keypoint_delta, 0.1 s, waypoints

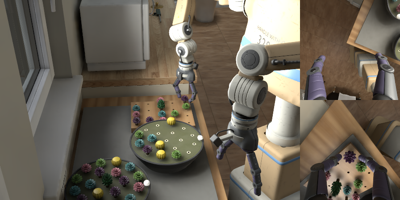R 136 916 1503, 0 100 0, 74 0 -67, 43, tips 0 -29 146, 0 30 147. L 208 682 757, 0 100 0, -47 0 88, 126, tips 0 75 146, 0 -74 147. Base. Camera 982, -1 53 85, 100 2 0

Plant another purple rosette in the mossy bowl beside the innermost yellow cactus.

R500499500508500492491500507t500506500i500495500 L500500500500500500500500500 B500500500
